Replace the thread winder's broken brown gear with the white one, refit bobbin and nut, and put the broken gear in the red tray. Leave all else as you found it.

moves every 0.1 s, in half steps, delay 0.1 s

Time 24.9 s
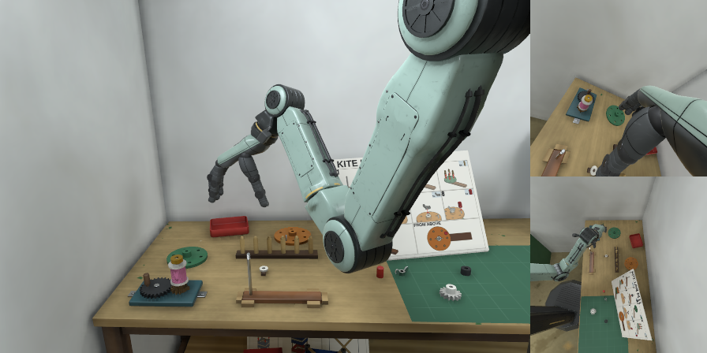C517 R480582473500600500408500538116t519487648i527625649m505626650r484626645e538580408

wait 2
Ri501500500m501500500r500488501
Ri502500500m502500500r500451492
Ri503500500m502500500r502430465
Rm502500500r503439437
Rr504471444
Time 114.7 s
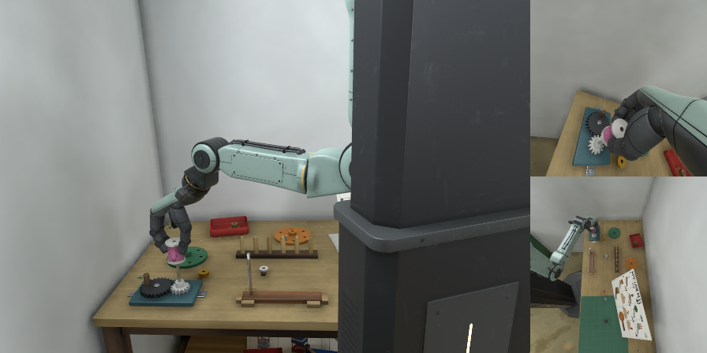C517 R440606461500600500412500547028t519532649i531578649m508580650r487552567e545545409

R500536500
R500540500
R500540500
R500538500t501509498m500495498
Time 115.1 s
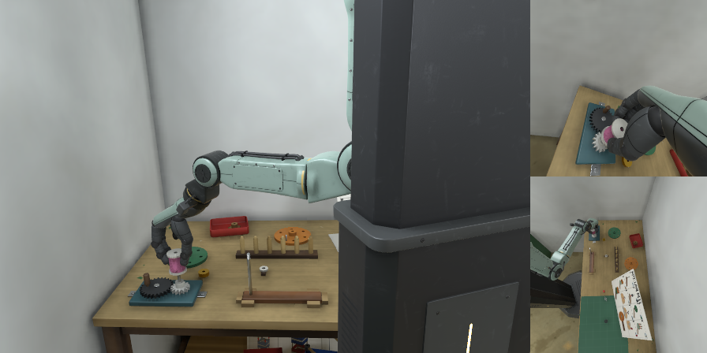C517 R440615461500600500412500547029t519532649i531578649m508580650r487552567e544545410

R500530500
R500520500
R500510500
hold
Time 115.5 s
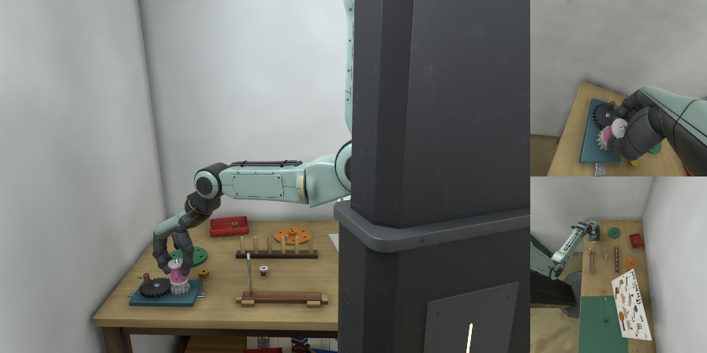C517 R441621461500600500412500547028t520532649i531578649m508580649r487552567e543545410

hold
R500500500t500506499i499499500m500497499
Rt500502500i500499500m500499500
Rt500499500i500501500m500501500
hold
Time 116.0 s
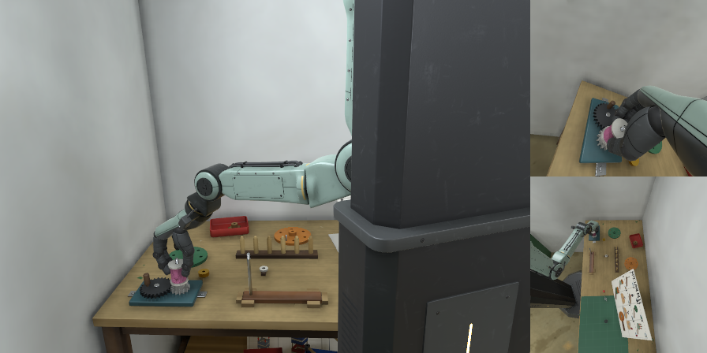C517 R440621461500600500412500547029t520531649i531578650m508580649r487552567e543545410

Rt500499500i500501500m500501500
Rt500499500i500501500m500501500
Rt500497500i500503500m500503500
Rt500494500i500508500m500507500r500498504
Rt500492500i500510500m500508500r500497507
Rr500497509
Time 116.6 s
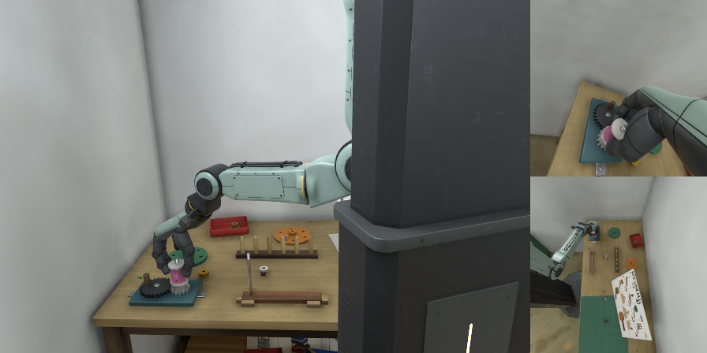C517 R441621461500600500412500547040t520526649i531584650m508586649r487551569e543545410

Rr500499507
Ri499502500r500500505
R500496500r500500503
R500474500r500500502
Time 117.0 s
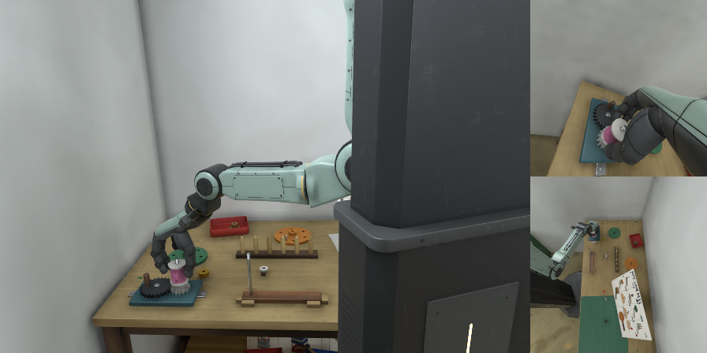C517 R441621461500600500412500547050t520522649i531590650m508590650r487549578e543545410

R501450502500498500500
R508430515500486500500r500500501
R517426529501472498500
R522454539501462498500
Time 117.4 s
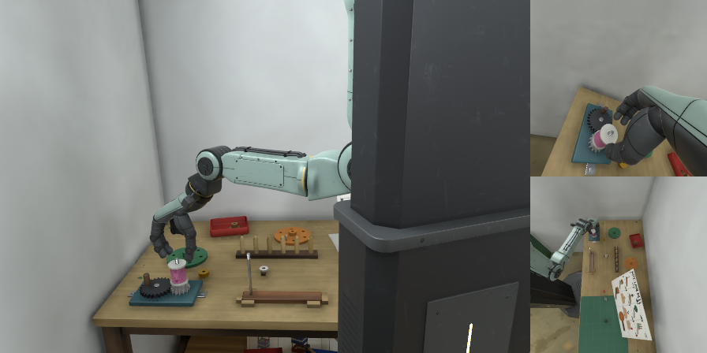C517 R442607464500600500407500538051t520521649i530591650m508590650r487549580e544545410

R523486544498460499500
R521500545498460499500
R523506546500458500500
R524522548501456498500
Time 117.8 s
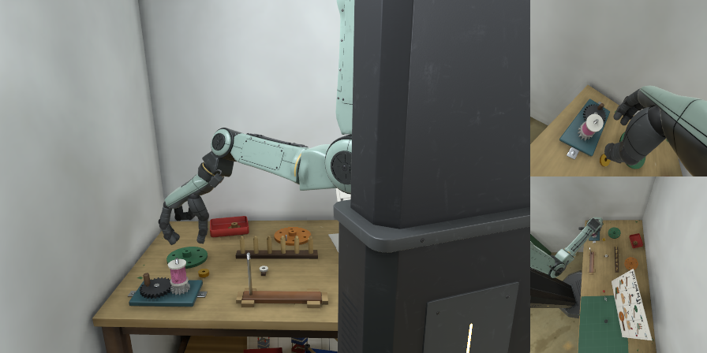C517 R447605472500600500401500511051t520521649i530591650m508590650r487549580e540545413

R526538551501454498500
R523550544500460500500
R515566527500474500500
R507570512501488498500
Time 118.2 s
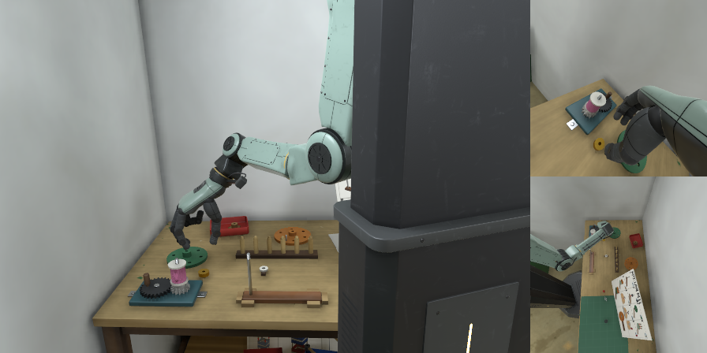C517 R452615482499600500402499480051t520521649i530591650m508590650r487549580e532544424

R503558503
R502538501
R500516500
hold
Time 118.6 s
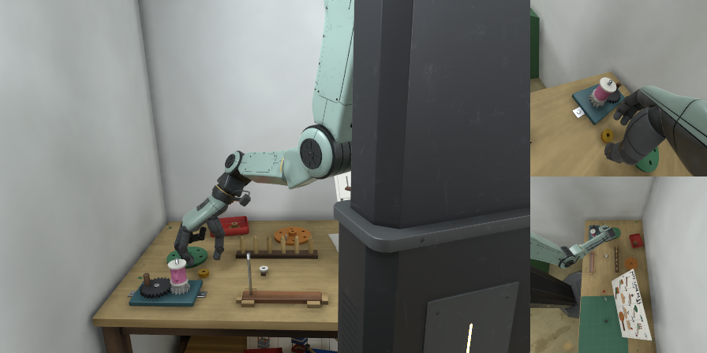C517 R453626483500600500403500477051t520521649i530591650m508590650r487549580e529543429

hold
hold
hold
R499522498t500504500i500498500m500497500
R499544496t500506500i500496500m500496500
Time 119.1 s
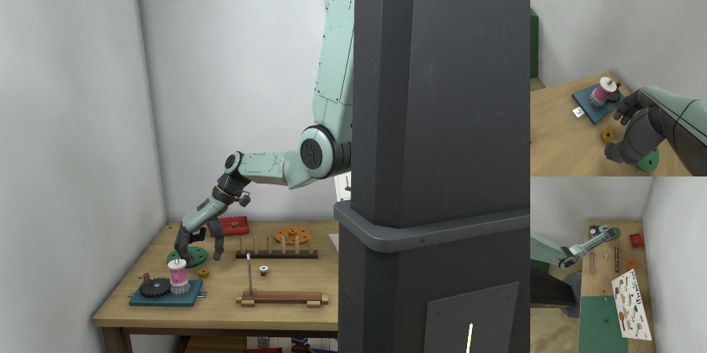C517 R453626483500600500403500477051t520521649i530591650m508590650r487549580e529543428

R499546498m500496500
R498534499t500505500i500496501m500496501
R500518500t500504500i500496501m500496501
Ri500496500m500496500
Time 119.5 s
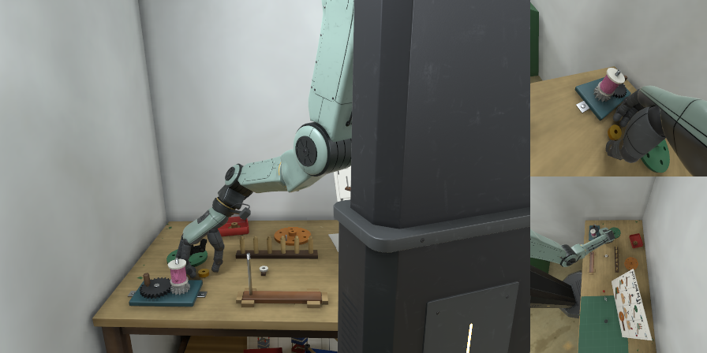C517 R452635482500600500403500477041t520527649i530587650m508586650r487549580e527542431

Rt500504499i500498499
R500500500t500501500i500498500
Rt500501500i500498500m500498500
Rt499503500i500495500m500495500
Rt500504500i500495500m500495500
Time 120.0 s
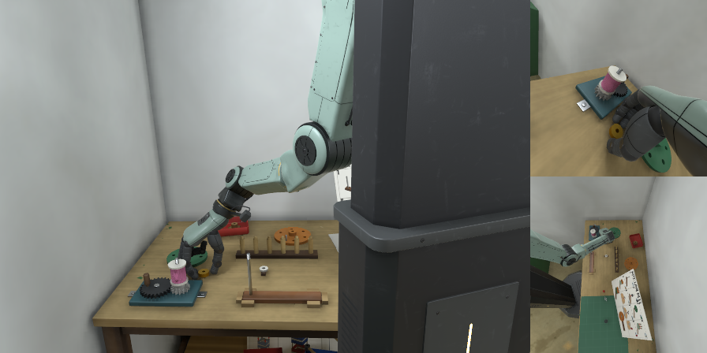C517 R452636482500600500403500477033t520531649i530582650m508582650r487549580e527542431

Rt500505500i500495500m500495500
Rt500504500i500495500m500495500
Rt500500499i500499500m500499500
Rt501510497i500496498m500495497r500500498
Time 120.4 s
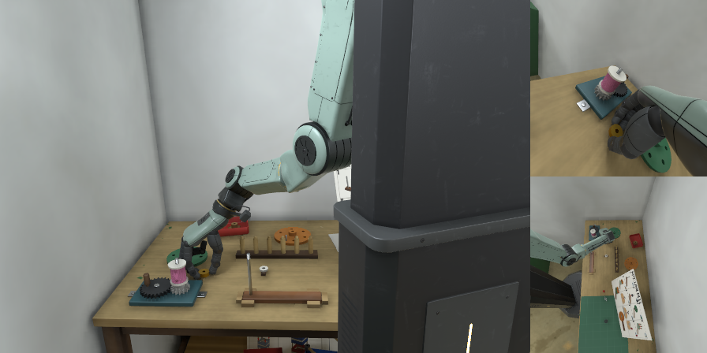C517 R452636482500600500403500477024t520534649i530577650m508577650r487549580e527542431

Rt502521494i499492497m499491496r500500496
R500496500t502527491i498488496m499488494
R500474500r500500496
R500448500i498487496m500487495r500500497
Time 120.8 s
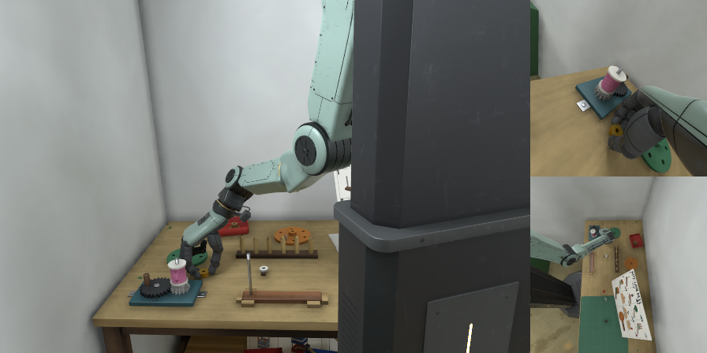C517 R452635482500600500403500477020t520537648i531576649m507576649r487549576e527542431

R500422500r500500497
R499404498500496500500r500501497
R495402488498476499500r500501497
R487412478498452499500
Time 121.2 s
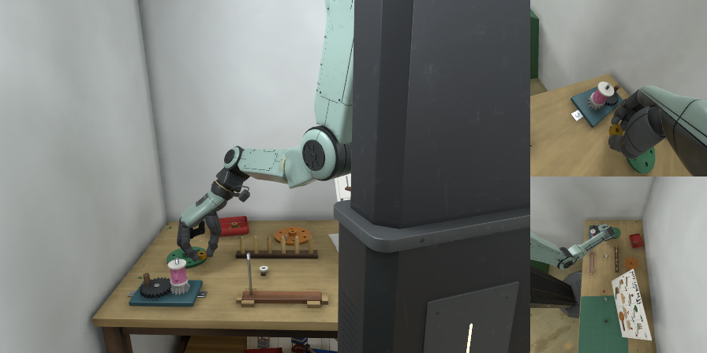C517 R452619482500600501403500476019t520538648i531576649m508576649r487549573e530543426

R481440472498436499500r500501497
R478468467498428499500
R478484465499424498500
R480490466499422498500r500501498
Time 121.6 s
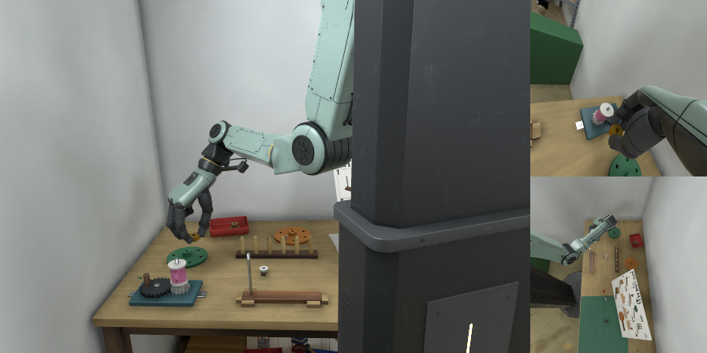C517 R449606476499600501423500437019t520538648i531576649m508576649r487550569e524541433

R481496464498422499500
R479498463498424499500
R480500466498428499500
R482502468498432499500
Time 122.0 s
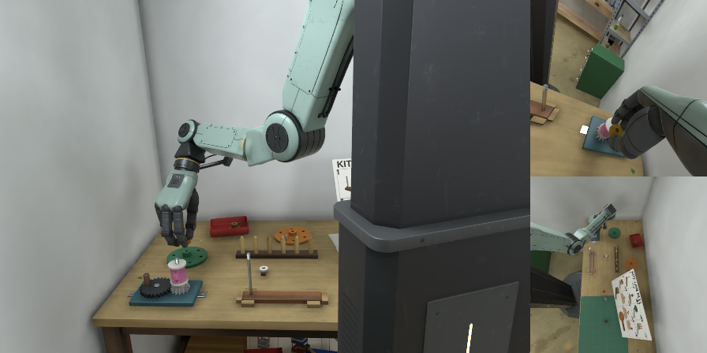C517 R445604468500600501471501404019t520538648i531576649m508576649r487551567e511536440

R485506473499440498500
R489508480499452498500
R493510488498464499500
R496514493500474500500
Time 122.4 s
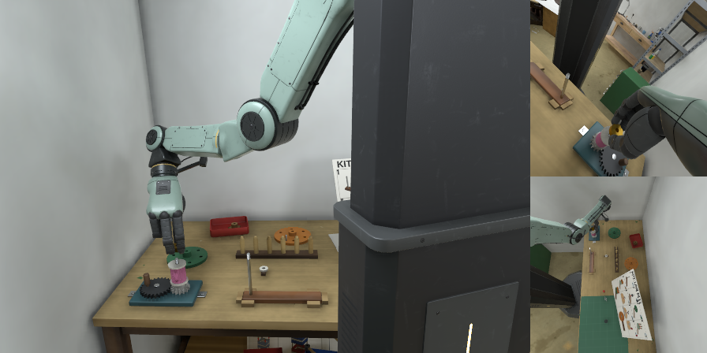C517 R441606462500600500516500401019t520538648i531576649m508576649r487551567e499530442

R499510496500486500500
R501502498
hold
hold
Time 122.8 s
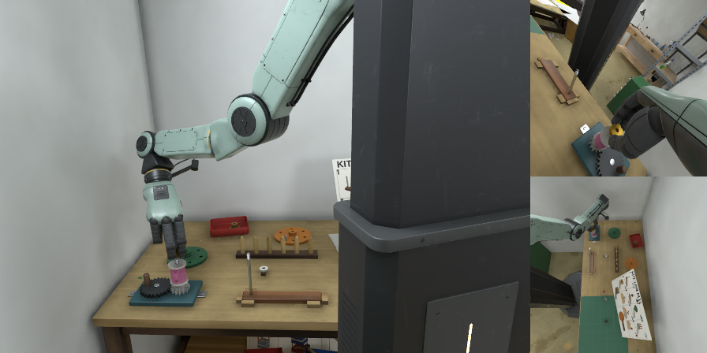C517 R441608461500600500528500404019t520538648i531576649m508576649r487551567e496529443

hold
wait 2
R500504500
R500508500
R500508500
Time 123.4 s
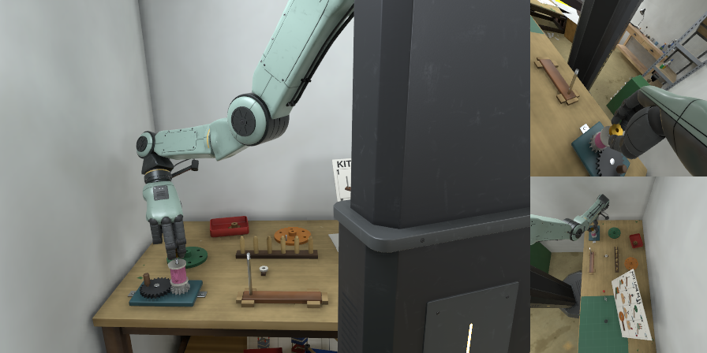C517 R441608461500600500528500404019t520538648i531576649m508576649r487551567e496528443

R500506500
R500506500
R500508500
hold
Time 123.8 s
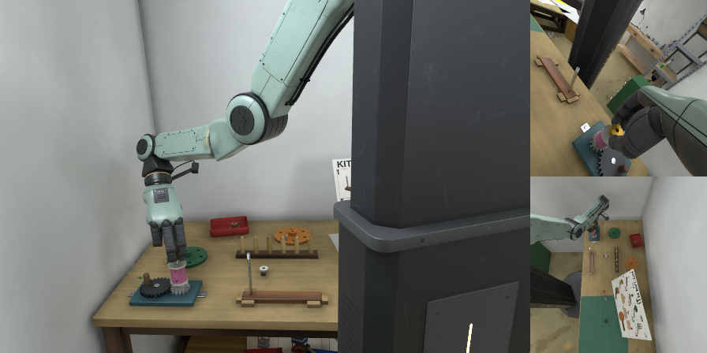C517 R441610461500600500528500404019t520538648i531576649m508576649r487551567e495528443

hold
hold
R500504500500488500500
R500508500500478500500
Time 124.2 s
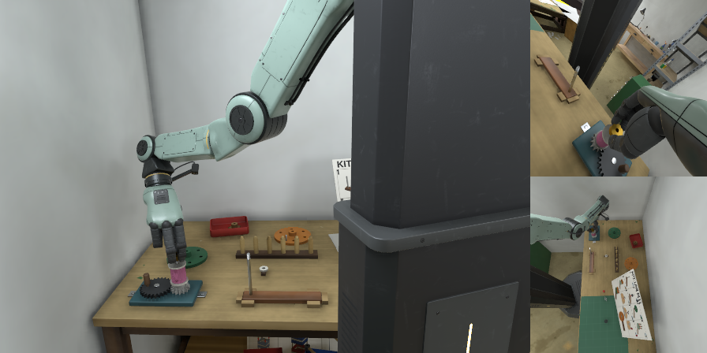C517 R441611461500600500532500405019t520538648i531576649m508576649r487551567e494527444

R498506499500482500500
R498504499500492500500
R499502502500516500500
R499500502500542500500
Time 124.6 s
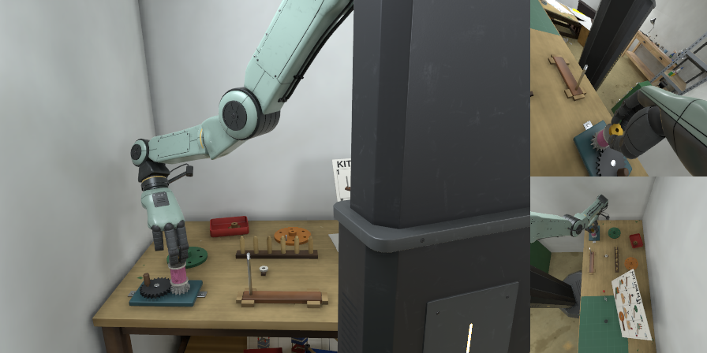C517 R440612461500600500538500407019t520538648i531576650m508575649r487551567e491526444

R500500500502568501500
R502502501502586501500
R502502501499594502500
R502502501499596502500
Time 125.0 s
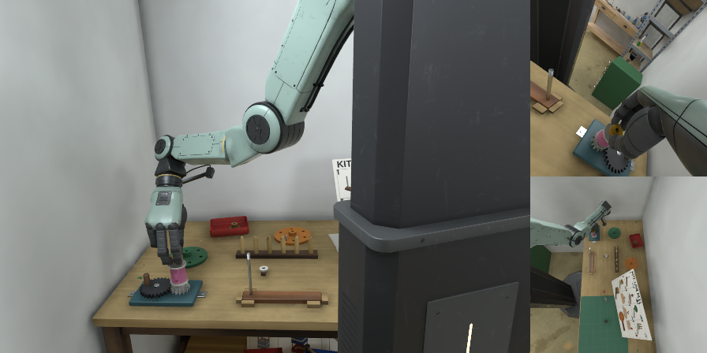C517 R441612461501600500484500401019t520538648i531576650m508575649r487551567e503533441

R502502501501594502500
R502502501502594501500
R500500500500588500500
R500500500501582502500
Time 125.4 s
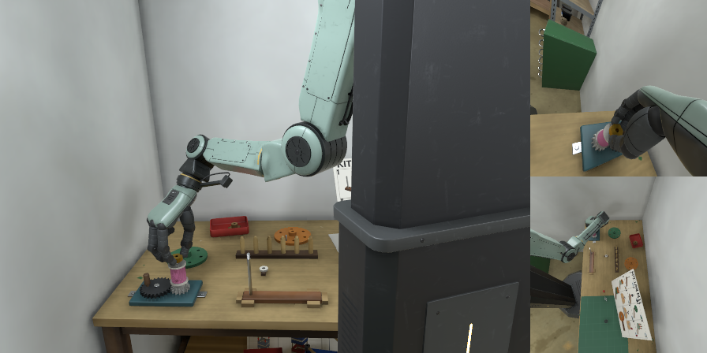C517 R441612461501600499418501442019t520538648i531576650m508575649r487551567e525543426

R501500498501578502500
R501500498501568502500
R500500500502558501500
R500500500502556501500
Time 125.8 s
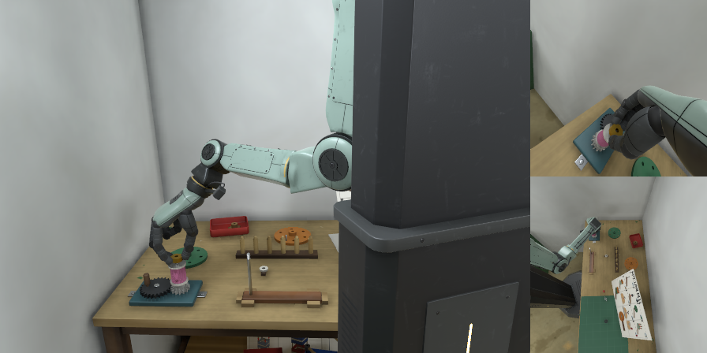C517 R441612461500600499401500487019t519538648i531575649m508575649r487551567e535545417

R500500500502554501500
R500500500502548501500
R500500500502546501500
R500500500500546500500
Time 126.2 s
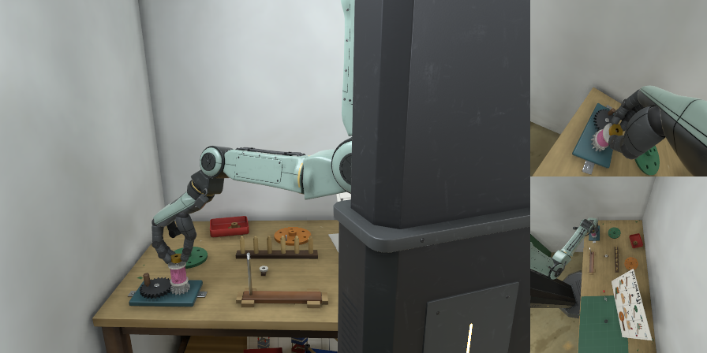C517 R441612461500600500403500526019t519537648i531575649m508575649r487551567e542545411

R500500500500544500500
R501500498500544500500
R501500498500544500500
R500500500500544500500
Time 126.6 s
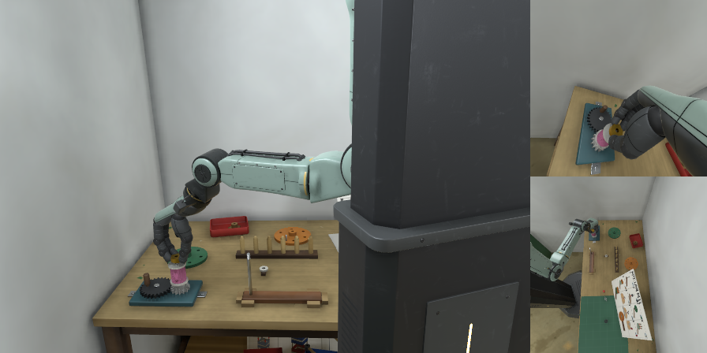C517 R441612461500600500420500561019t519537648i531575649m508575649r487551567e545545409

R500500500500544500500t504524492i497486496
R500500500500546500500
R500500500501550498500
R498500499501552498500
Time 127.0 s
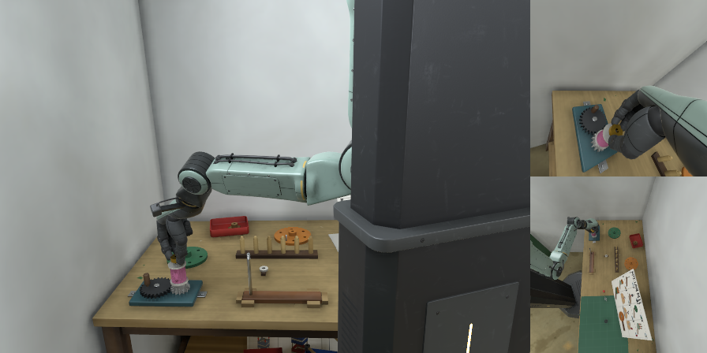C517 R441612461500600500443499582019t520537648i530575650m508575649r487551567e544545410

R498500499500552500500
R498500499498560499500
R498500499498568499500
R498500499501574498500
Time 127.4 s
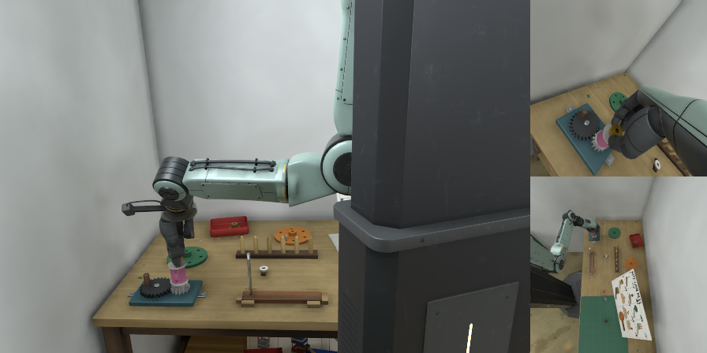C517 R441612461499600500484500599019t520537648i530575650m508575649r487551567e536545413

R498500499499580498500
R498500499498584499500
R498500499498588499500
R496500499499590498500
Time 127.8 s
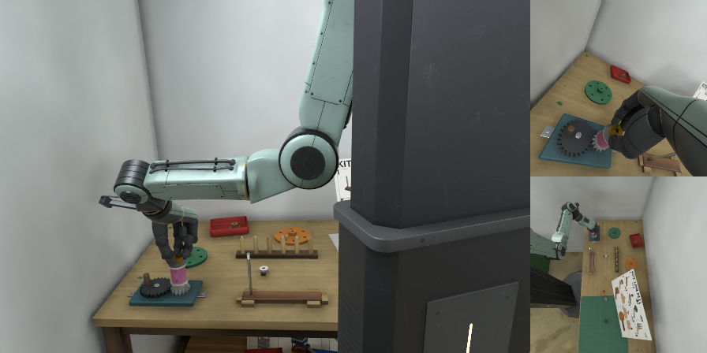C517 R441612461499600501552500585019t520537648i530575650m508575649r487551567e513541416

R496500501497590497500
R498500501496588499500
R498500501498582499500
R498500501498568499500
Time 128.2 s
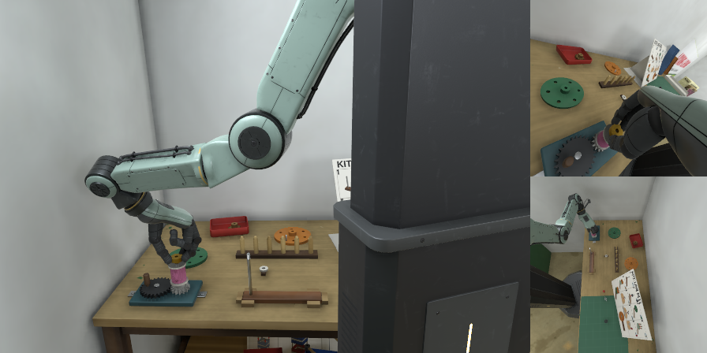C517 R441612461500600501591499542019t519537648i530575650m508575649r487551567e497534422

R498500501496550501500
R498500501496526501500
hold
hold
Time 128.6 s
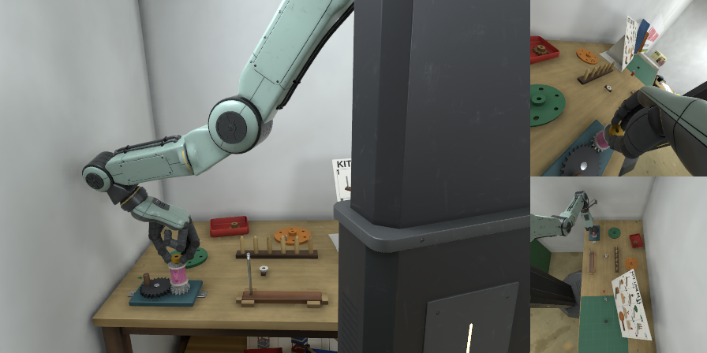C517 R441612461501600501599499513019t519537648i530575650m508575649r487551567e488528428

R498500499t502516495i499491497m500492497
Rt500504499i500498499m500498499
Rt500499500i500501500m500501500
R498500499499498502500
R498500499499494502500t500499500i499500500
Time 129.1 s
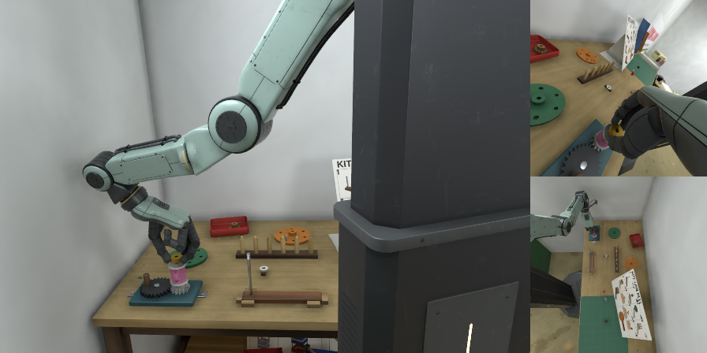C517 R440612461500600500599500513022t519536648i531577650m508577650r487551567e488528428

R500500500500488500500t500499500i499500500m500500499
R500500500500472500500t500496500i499503500m500503500
R500500500500454500500t500495500i500506499m500506499r500498505
R501500498500436500500i500506500m501506500r500497507
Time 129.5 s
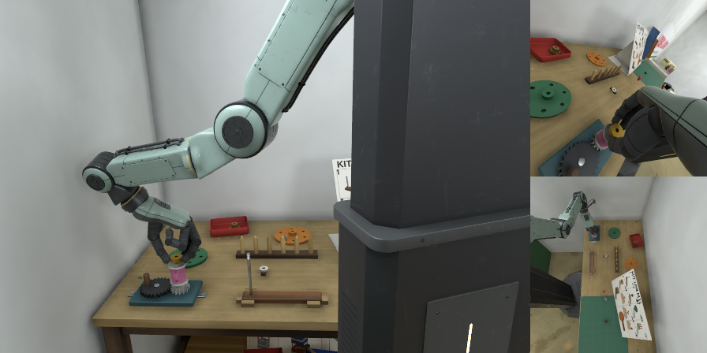C517 R440612461500600500594500534029t519532648i530580650m508580650r487551568e493532424

R503500497500422500500i501503500r500498509
R504502499502414501500m500501500r500499507
R504502499502412501500m500499500r500500505
R502500499502412501500i500499500r500500503
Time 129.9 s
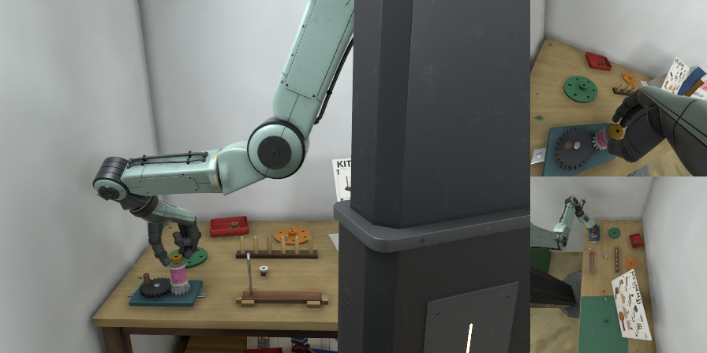C517 R440612460501600499555500584035t519530648i531583650m508584649r487548578e510540417

R502500501501412502500
R504502499499416502500r500500501
R504502499499422502500
R504500501501426502500
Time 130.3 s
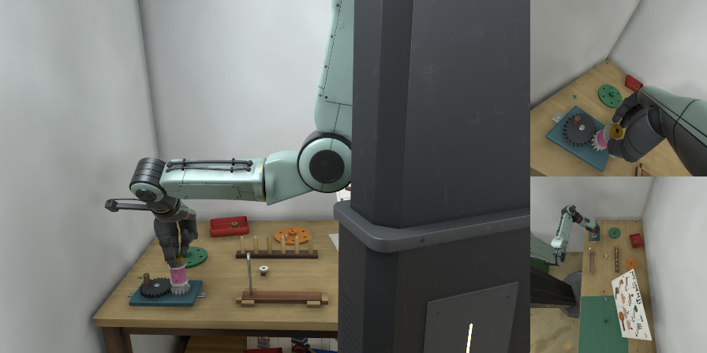C517 R441612460501600499501501600034t519530648i531583650m508583649r487548579e526544414

R504500501501432502500
R502502501501440502500
R500502500499446502500
R502502501499448502500
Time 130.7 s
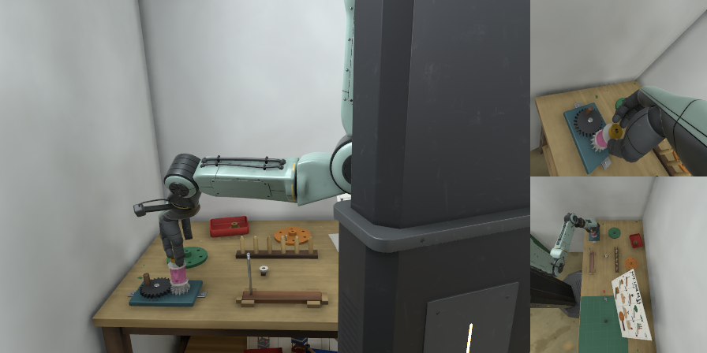C517 R441612461501600500453500588034t519530648i531583650m508583649r487548580e540545412

R502500501499450502500
R502500501499454502500
R502502501499456502500
R502502501498456499500
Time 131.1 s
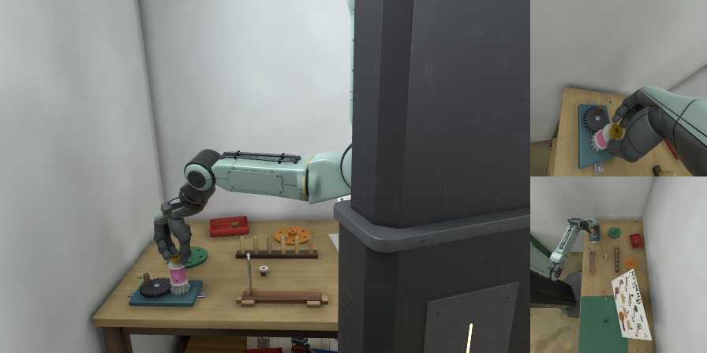C517 R441612461500600500424500565034t519530648i531583650m508583649r487548580e545545410

R499500502500456500500
R499498502499454502500
R502500501499454502500
R501500502500456500500
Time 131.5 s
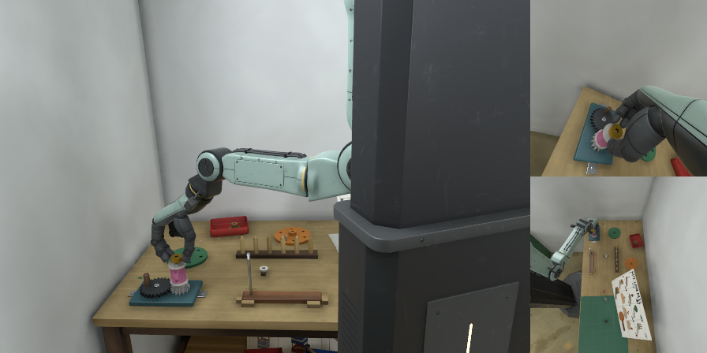C517 R441612461500600500406500534034t519530648i531583650m508583649r487548580e544545410

R499500502500456500500
R499500502498452499500
R499502502498446499500
R499500502500444500500
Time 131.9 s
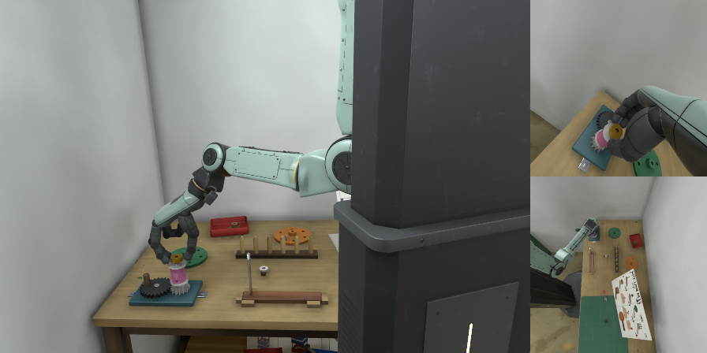C517 R441612461500600500400500499034t519530648i531583650m508583649r487548580e540545413

R499500502501440498500
R501500502499432498500
R499500502499426498500
R499500502499420498500
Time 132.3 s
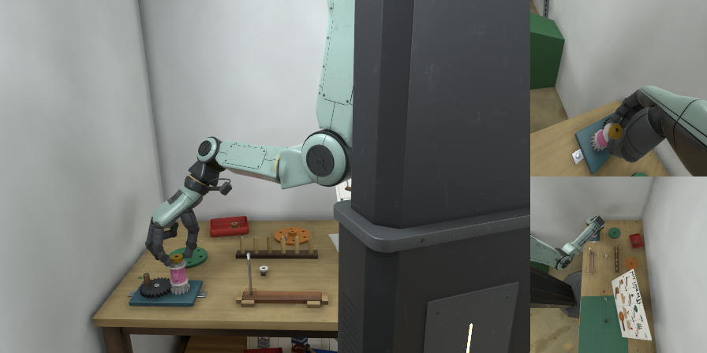C517 R441612461499600501416500445034t519530648i531583650m508583649r487548580e527543425

R498500501499412498500
R498500501501408498500
R498500499501408498500
R500500500499406498500
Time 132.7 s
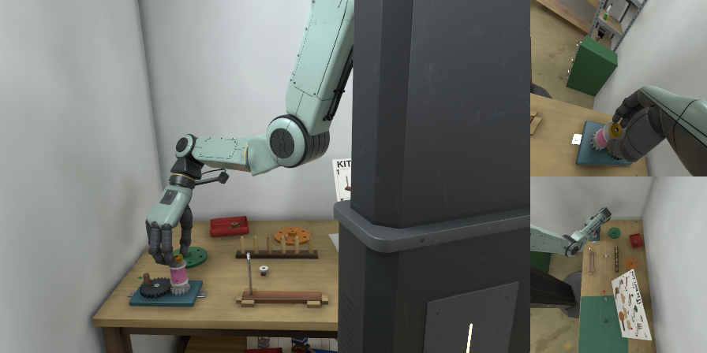C517 R441612462499600501462500408034t519530648i531583650m508583649r487548580e514538435

R498498499499404496500
R498498499501414496500
R498498499501432496500
R501498498501456498500
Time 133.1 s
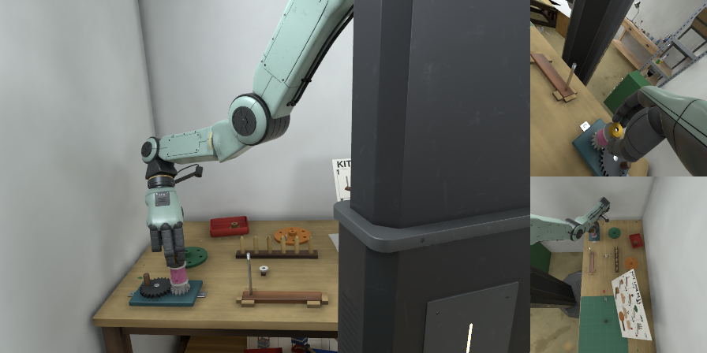C517 R440612462499600499533500406034t519530648i531583650m508583649r487548580e493527444

R502498499501480498500
hold
hold
hold
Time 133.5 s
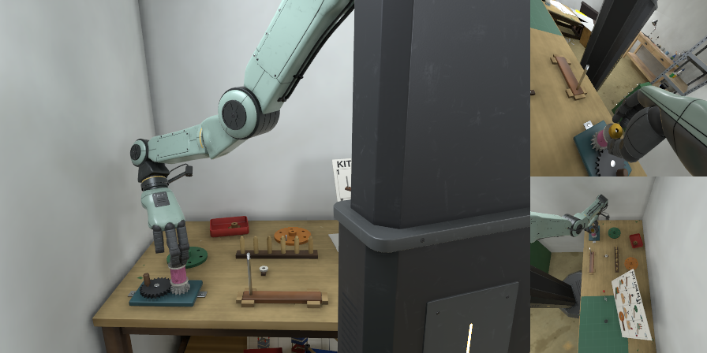C517 R441612461500600499541500409034t519530648i531583650m508583649r487548580e491525444

Rt500501501i500497500m500498501
Rt500505501i500495500m500494501
Rt500508500i500495500m500495500
Rt500505500i500495500m500494500
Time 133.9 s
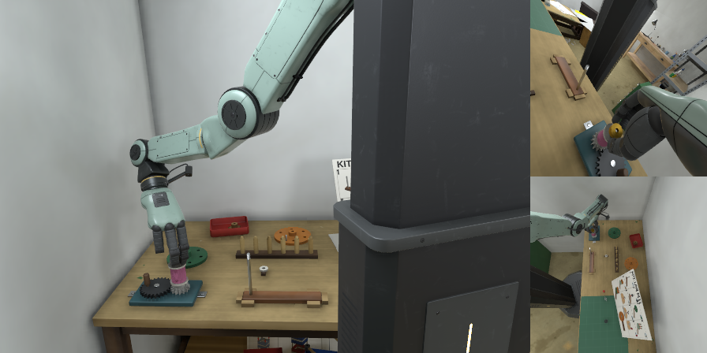C517 R440612461500600500541500409026t519534649i531578650m508578650r487548580e491525444

Rt500505500i500495500m500495500
Rt501508498i499496499m500495498r500500499
Rt502519494i499491497m499491496r500500496
Rt503526491i498488496m499488494
R499500502500510500500t503525491i498488496r500500496
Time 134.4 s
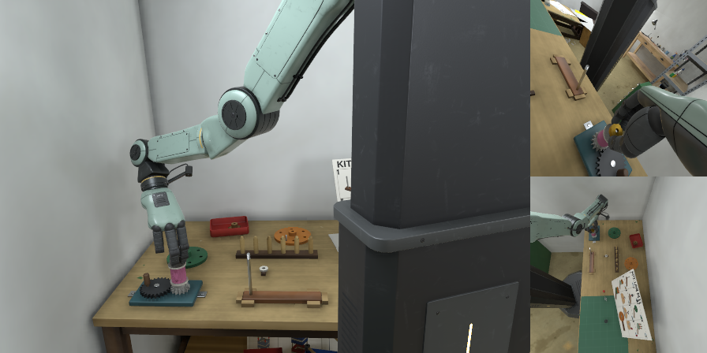C517 R441612461500600500541500409021t519537649i531576650m508576650r487548576e491525444

R500500500500530500500t503525491m500488495r500500497
R500500500502552501500r500500497
R502500501502576501500i498487496r500500497
R502500501499590502500r500501497
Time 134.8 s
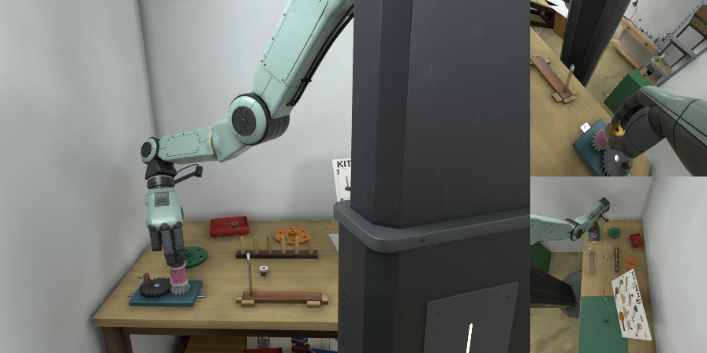C517 R441612462501600501512500401020t520537648i531577650m508576650r487549573e496528444

R502500501499594502500
R502500501499594502500r500501497
R502500501501594502500
R501500498502590501500
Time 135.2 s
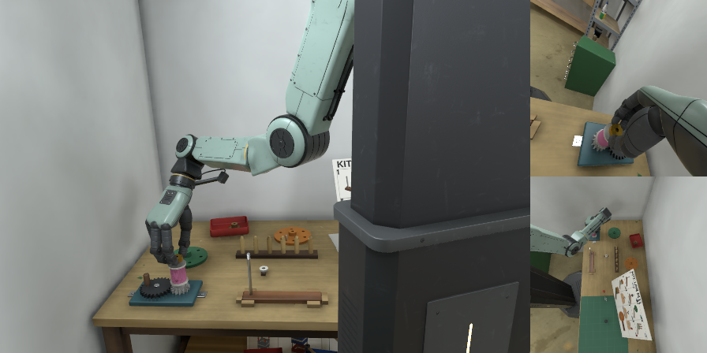C517 R441612462501600500443500418020t520537648i531576650m508576650r487550570e514538435

R501500498502584501500r500501498
R500500500501580502500
R500500500501572502500
R501500498502564501500
